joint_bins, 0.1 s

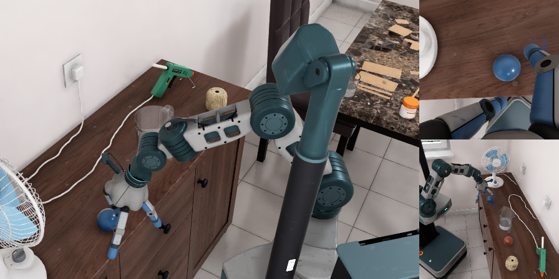R joints 29 -105 32 92 3 32 173, 351 432 877, 15 38 -91, -13 -91 -40, 78, tips 0 29 142, 87 0 158, 0 126 136, -125 0 136. Torso joints 530. Camera -610 539 1930, 73 -27 -63, -29 -95 8

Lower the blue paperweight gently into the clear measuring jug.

127 129 131 127 128 126 128 124 128 128 128 128 128 128 128 128 128 128 128 128 128
